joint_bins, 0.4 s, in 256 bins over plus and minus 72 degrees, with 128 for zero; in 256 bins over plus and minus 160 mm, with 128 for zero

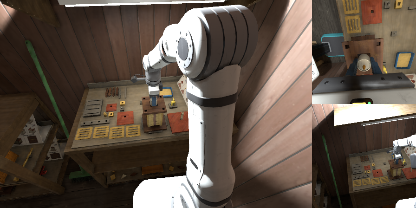R joints -13 17 111 0 51 -79, 517 107 207, 0 0 -100, 100 4 0, 37. Torso joints 530. Head -6 46. Camera 3 142 722, 69 -7 -72, -10 -100 0

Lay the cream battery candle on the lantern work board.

128 127 127 128 130 128 77 128 128 128
